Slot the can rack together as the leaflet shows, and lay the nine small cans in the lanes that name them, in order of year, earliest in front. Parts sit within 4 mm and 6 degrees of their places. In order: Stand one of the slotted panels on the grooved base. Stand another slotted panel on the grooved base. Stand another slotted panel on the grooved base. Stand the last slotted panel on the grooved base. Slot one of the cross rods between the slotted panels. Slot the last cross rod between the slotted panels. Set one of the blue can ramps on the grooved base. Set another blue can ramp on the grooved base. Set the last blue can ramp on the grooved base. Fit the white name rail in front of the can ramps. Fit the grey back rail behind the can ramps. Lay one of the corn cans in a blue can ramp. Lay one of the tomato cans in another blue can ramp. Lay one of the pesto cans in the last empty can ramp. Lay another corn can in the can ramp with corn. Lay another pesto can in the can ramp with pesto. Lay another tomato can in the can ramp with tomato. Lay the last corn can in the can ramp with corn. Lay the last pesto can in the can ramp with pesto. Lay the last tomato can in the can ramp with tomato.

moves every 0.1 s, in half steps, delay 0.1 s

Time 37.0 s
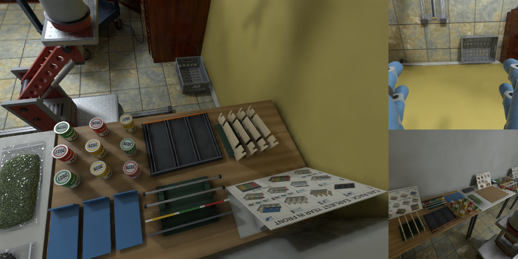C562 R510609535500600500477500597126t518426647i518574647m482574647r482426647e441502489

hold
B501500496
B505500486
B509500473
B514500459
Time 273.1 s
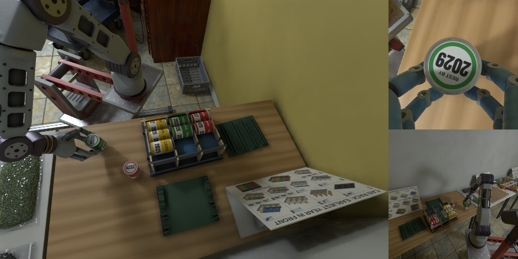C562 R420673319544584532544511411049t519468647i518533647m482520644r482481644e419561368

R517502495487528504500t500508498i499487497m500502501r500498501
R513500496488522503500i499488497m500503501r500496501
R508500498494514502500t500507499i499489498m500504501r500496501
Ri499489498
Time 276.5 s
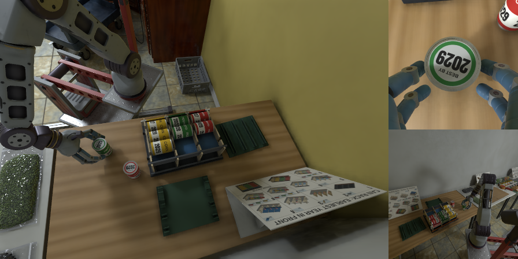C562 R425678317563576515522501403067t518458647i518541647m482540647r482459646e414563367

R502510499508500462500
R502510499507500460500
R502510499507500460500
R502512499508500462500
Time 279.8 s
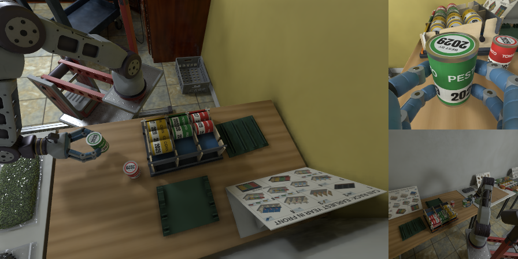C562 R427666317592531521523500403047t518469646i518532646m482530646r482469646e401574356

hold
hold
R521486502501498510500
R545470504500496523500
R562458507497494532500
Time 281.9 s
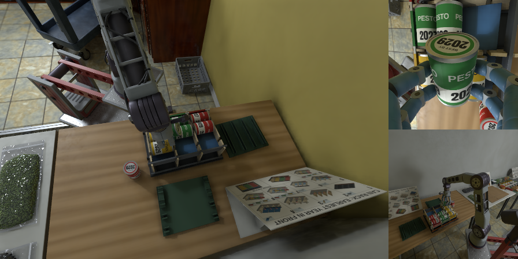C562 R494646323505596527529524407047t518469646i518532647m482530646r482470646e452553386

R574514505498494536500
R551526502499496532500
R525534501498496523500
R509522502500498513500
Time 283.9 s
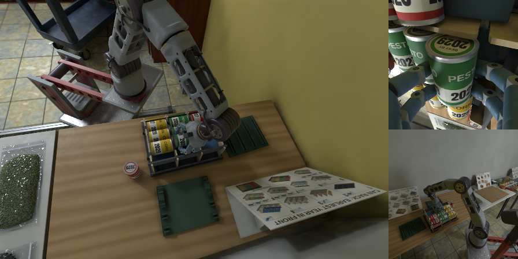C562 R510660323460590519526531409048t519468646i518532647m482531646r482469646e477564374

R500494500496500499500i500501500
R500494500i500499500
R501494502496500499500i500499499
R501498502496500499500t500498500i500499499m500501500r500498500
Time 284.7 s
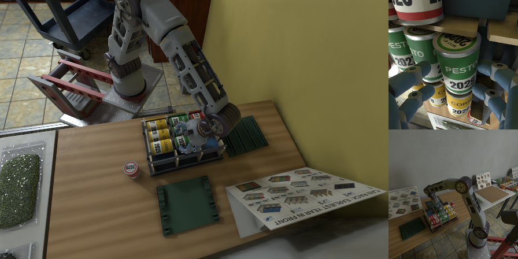C562 R510659323461591514526526407059t519464646i518539646m482535646r482465646e475562377

Rt500497500i500501500
R500498500
hold
hold
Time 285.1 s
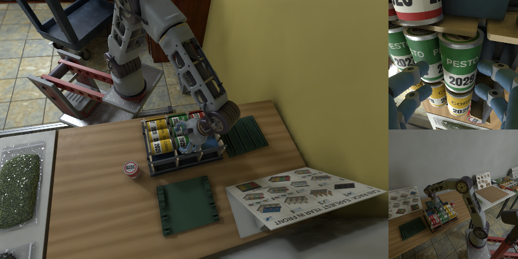C562 R510658323461591513526524407062t519461646i518540646m482539646r482461646e475562378

R499472498501500498500
R496448495502500493500t500498500i500501500m500502500r500498500
R479452485503500482500
R457474475506502471500
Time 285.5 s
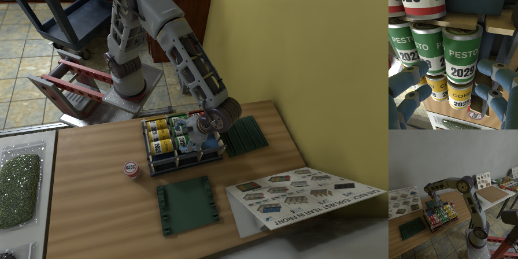C562 R510651323465593514527524407064t519460646i518540646m482539646r482460646e471560380

R444484471507502467500
R444494471506502465500
R444498471508502464500
R445496470508502464500
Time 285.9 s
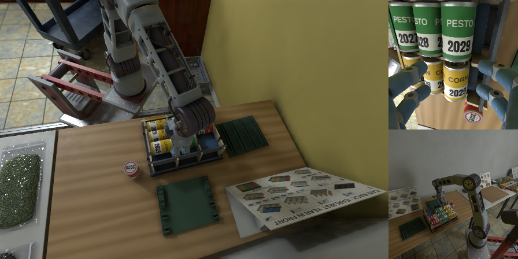C562 R499649316489598519532522408065t519459646i518540646m482540646r482460646e458556380

R446498472508502464500
R446498472506502465500
R444500472506504465500
R444502472508504464500
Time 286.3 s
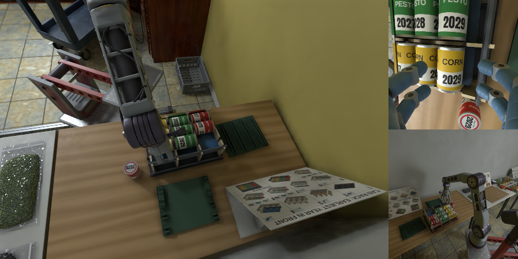C562 R488648310516596525535518408065t519459646i518540646m482540646r482460646e449555378

R444506471508502464500
R444508471506502465500
R444508472506502465500
R446512472509502466500
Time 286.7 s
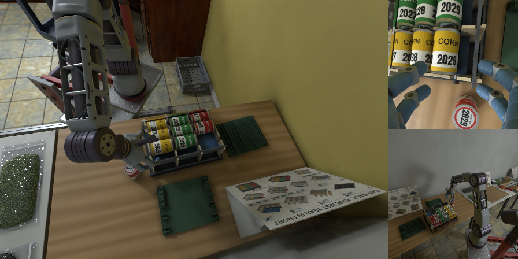C562 R477649304541586530538514408065t519459646i518540646m482540646r482460646e441558371

R446518472509502466500
R447522474508502464500
R447522476508502464500
R448522478506502465500
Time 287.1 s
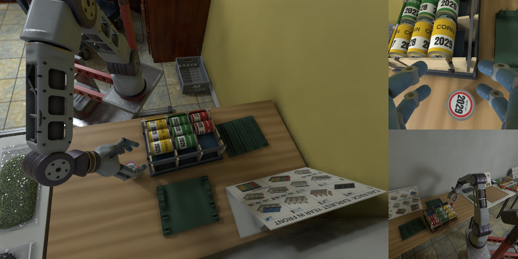C562 R466652298562570534540509409065t519459646i518540646m482540646r482460646e432565359

R447524476506502465500
R447524474508502464500
R449524473508502464500
R451522475507502467500
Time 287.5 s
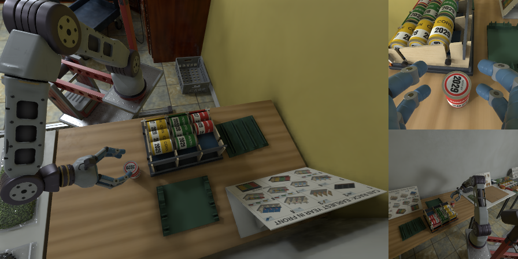C562 R456656294577552536540504408065t519459646i518540646m482540646r482460646e424573349

R458520479506502471500
R468516484506502477500
R483510492504502486500
R495504497501500496500
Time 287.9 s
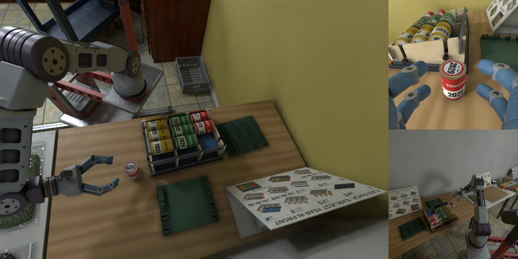C562 R447660289587532537539500408065t519459646i518540646m482540646r482460646e414585339

hold
hold
R512530507
R525560514
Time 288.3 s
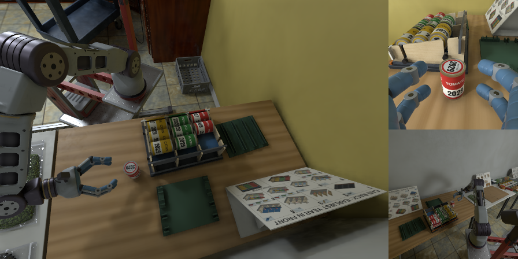C562 R447661289588531537539500408065t519459646i518540646m482540646r482460646e414586338

R536578517
R543578519
R549564519
R544544516
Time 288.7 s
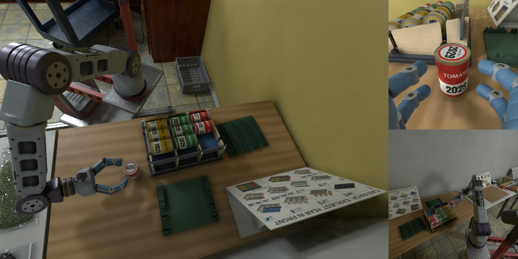C562 R455677293588531537539500408065t519459646i518540646m482540646r482460646e417591333

R528522509
R509508504
hold
Rt500502500i500498500m500498500r500502500
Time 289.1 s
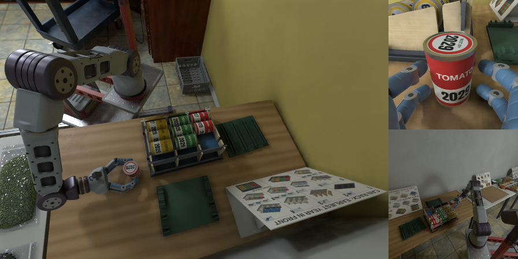C562 R460681294588531537539500408065t519459646i518540646m482540646r482460646e419591333

Rt500505500i500495500m500495500r500505500
Rt500509500i500491500m500491500r500509500
Rt500510500i500490500m500490500r500510500
Rt500507499i500490499m500490499r500510499
Rt500515496i500478494m500478494r500522494
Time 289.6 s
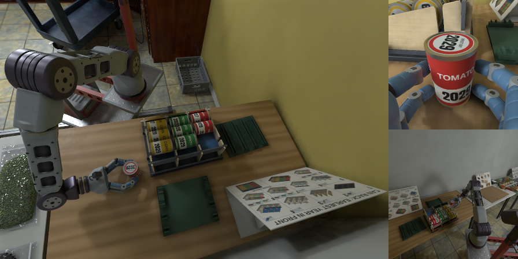C562 R460681294587531537539500408050t519467647i518533646m482533646r482467646e419591333

Rt500525492i500464487m500465487r500535487
Rt500527491i500461484m500462485r500538485
Ri500462485
Rt500525491i500463485m500464486r500536486
Rt500524492i500464486m500465487r500535487
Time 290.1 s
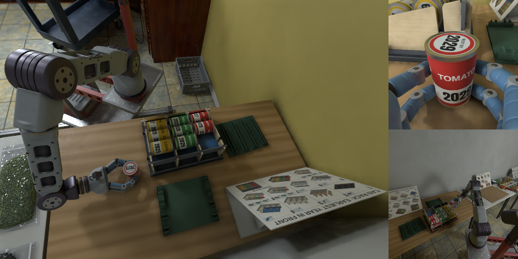C562 R460681294587531537539500408047t519469646i518531646m482531646r482469646e419591333

Ri500465486m500466487r500534487
R501498502
R501500502t500523493i500466487m500467488r500533488
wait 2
R500494500
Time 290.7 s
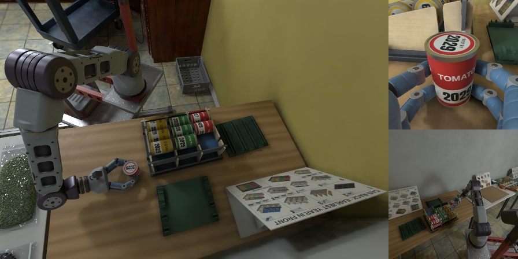C562 R460681295587531537539500408047t519469646i518531646m482531646r482469646e419591333

R500468500
R499440498
R499428498
R499432498
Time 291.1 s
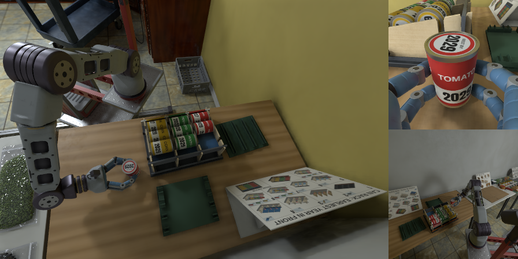C562 R460675295587531537539500408047t519469646i518531646m482531646r482469646e420587336

R500458500
hold
hold
R512474505499500511500
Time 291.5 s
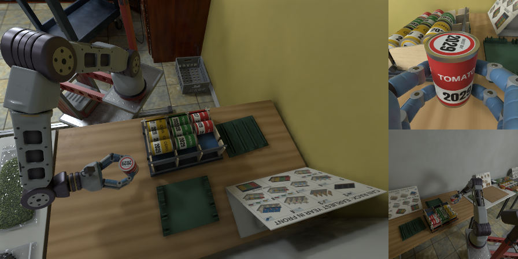C562 R460666294587531537539500408047t519469646i518531646m482531646r482469646e420583340

R522444510496498522500
R529422514494496531500
R536420515495496535500
R546426522494498537500
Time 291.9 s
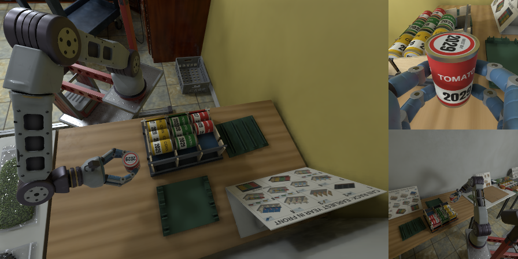C562 R464656296582544537540503408047t519469646i518531646m482531646r482469646e426573348

R554440528494498537500
R563454532494496537500
R574468533494496537500
R582482539494496537500
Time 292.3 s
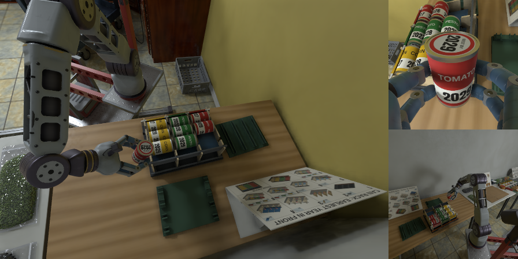C562 R477643303563569536540512409047t519469646i518531646m482531646r482469646e439559367

R588492543494496537500
R589496543494498537500
R591496542494498535500
R591496542494496535500
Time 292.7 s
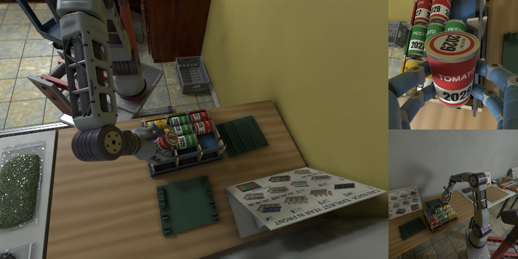C562 R493642311543584535538518409047t519469646i518531646m482531646r482469646e447556376

R591494542494496537500
R593496540494498537500
R593500540494498535500
R591502540494496535500
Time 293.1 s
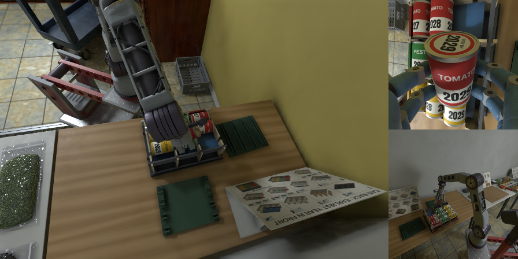C562 R514641321514594530534524409047t519469646i518531646m482531646r482469646e461557380

R587504541496496537500
R578514538496498537500
R563528532494498535500
R539542518494498531500
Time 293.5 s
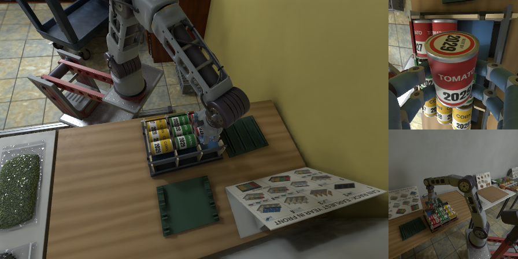C562 R531644329486596526529529409047t519469646i518531646m482531646r482469646e477563378

R514548506497498524500
R502532501
hold
R499500498500500500500
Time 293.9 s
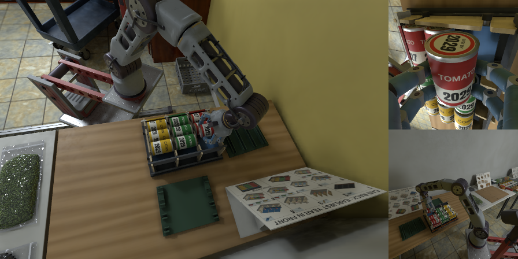C562 R534652331473593524526531408047t519469646i518531646m482531646r482469646e483566376

hold
R500500500
R496506501
R494514500
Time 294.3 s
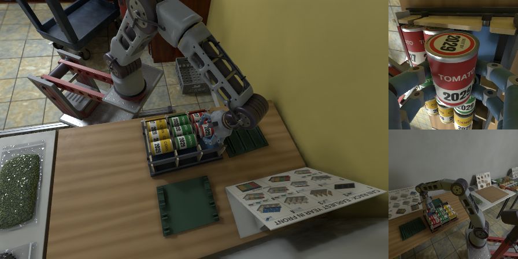C562 R534652331472593524525531408047t519469646i518531646m482531646r482469646e483567376

R495514497
R497512497
R493512496
R490514495
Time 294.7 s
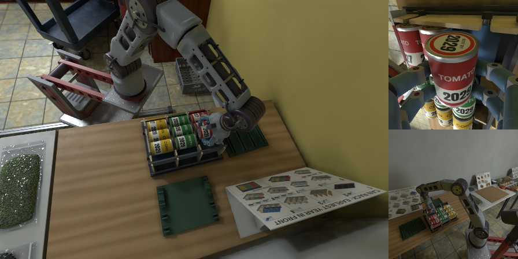C562 R533655330472593524525531408047t519469646i518531646m482531646r482469646e483567376

R494512495499498504500
R502512499497496511500
R510516499494494516500
R512518499495494518500
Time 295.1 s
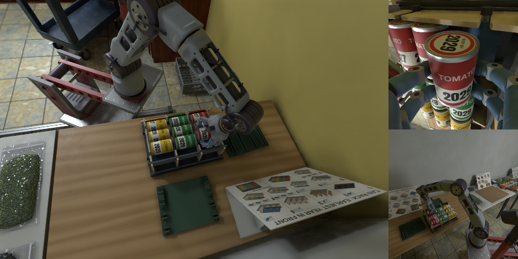C562 R532658330467592522526531408047t519469646i518531646m482531646r482469646e487569375

R511512501497496511500
R505502503499498504500t500517495i500474492m500475492r500525492
R501496502498500501500t500506499i500491499m500491499r500509499
Rt500499500i500500501m500501500r500500501
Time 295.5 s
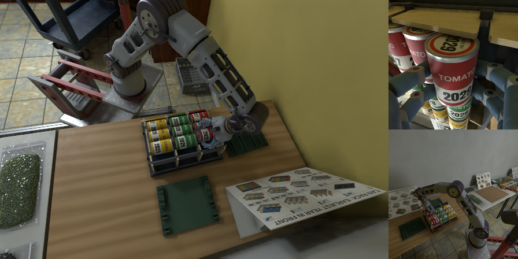C562 R534660330460590519526531408047t519468646i518532646m482531646r482469646e490571374

R500496500498500499500i500501500r500499500
R500496500496500499500i500499500r500501500
R498496501496500499500i500499499r500500499
R499498502498500499500t500499500i500499499m500501500r500498500
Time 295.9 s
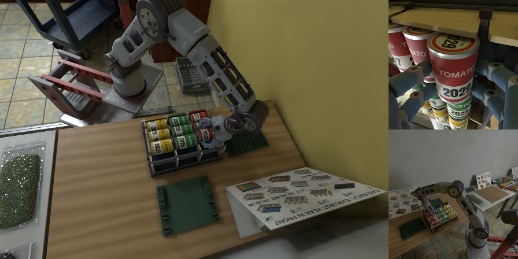C562 R533659330460590516526528408052t519467646i518535647m482532646r482468646e489570375

R499498502498500499500t500496500i500502499m500504500r500495500
R501496502496500499500t500498500i500499499m500502500r500498500
R501496502496500499500t500496500i500502499m500505500r500495500
R501496502498500499500t500497500
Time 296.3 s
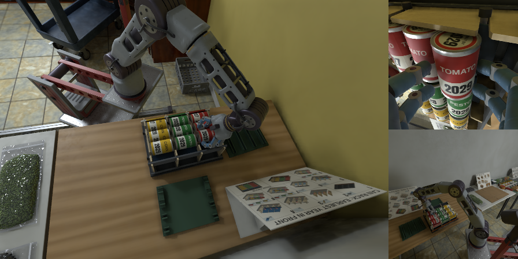C562 R533659330461591514526526407058t519464646i518539646m482535646r482465646e488569377

R500498500498500499500i500501500
Ri500499500r500498500
Rt500499501i500499501m500501501
hold
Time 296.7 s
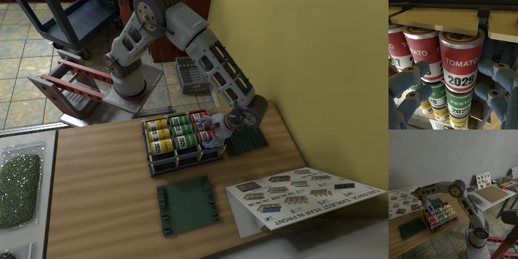C562 R534659330462591513526524406063t519461646i518540646m482539646r482462646e488569377

R500496500
R504472499
R510446499t500498500i500501500m500502500r500498501
R527430507495500497500t500496500i500504500m500504500r500496501
R544428516490500495500r500496500
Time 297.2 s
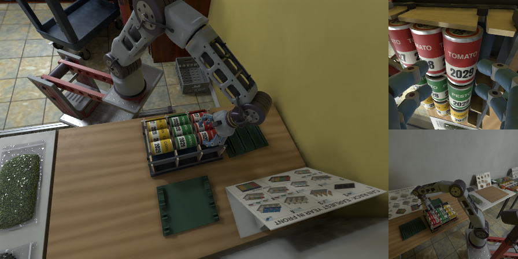C562 R535651330462592512526524406064t519460647i518540647m482540647r482460647e487568379

R555428526487500491500
R558432529487500491500i500501500
R551442525490500493500
R540456517492500494500
